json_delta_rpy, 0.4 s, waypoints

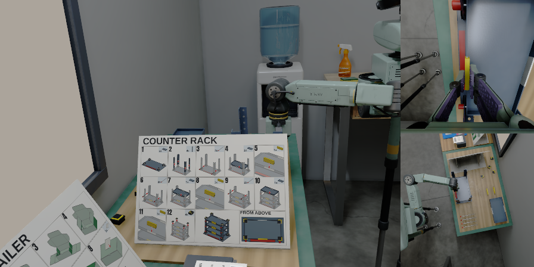R 591 246 91, 0 0 -100, 100 0 0, 8. Base. Camera 600 1462 627, 20 -92 -33, -98 -19 -7

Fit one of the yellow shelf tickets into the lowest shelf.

{"arm": {"position": {"x": 1.1, "y": -0.1, "z": 3.2}, "rotation": {"roll": 0.0, "pitch": -0.1, "yaw": 0.0}, "grip": 0.00}, "base": {"forward": -0.1, "left": -0.1, "turn_left": 0.0}}
